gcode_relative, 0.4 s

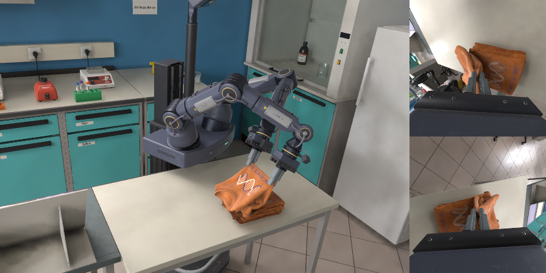R 564 -239 173, -21 -48 -85, -44 -73 52, 7. L 428 -160 171, -4 -58 -81, 54 67 -51, 7. Base. Camera 963 -1355 898, -49 76 -43, 82 57 6

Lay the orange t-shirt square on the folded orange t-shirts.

T1 G91 G1 X11.8 Y21.9 Z-30.0 A-4.8 B2.0 C-0.4 S6.9
T2 G91 G1 X11.4 Y20.8 Z-30.5 A-4.9 B2.1 C-1.5 S6.5
